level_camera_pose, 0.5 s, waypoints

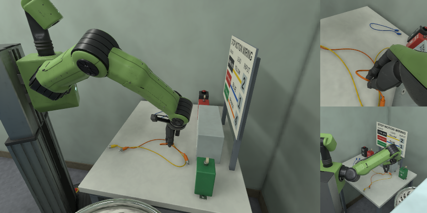R 30 455 576, -11 99 -5, 7 5 100, 0, tips 14 38 125, 24 48 125, 6 50 127, -10 43 56. Base. Camera 1406, -1 45 89, 100 2 0
R507614394489599495507505600000t500500500i500500500m500500500r500500500 B500500500

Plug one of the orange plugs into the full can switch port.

R501610383473596509508493599000t502519493i497494498m499490494
